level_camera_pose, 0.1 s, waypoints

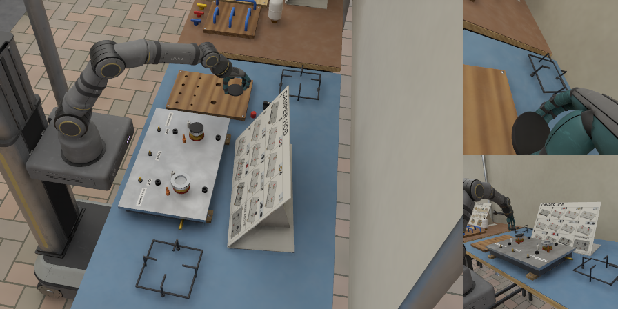R 46 1144 1291, 1 100 0, 91 0 42, 54, tips 13 7 105, 20 73 106, 6 73 105. Base. Camera 1229, 2 76 65, 100 -3 0
R511786573501600500591500542054t500500500i500500500m500500500 B500500500

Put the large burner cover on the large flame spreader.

R505776559500600499594501534039t500512499i499496500m500492499 B500499500
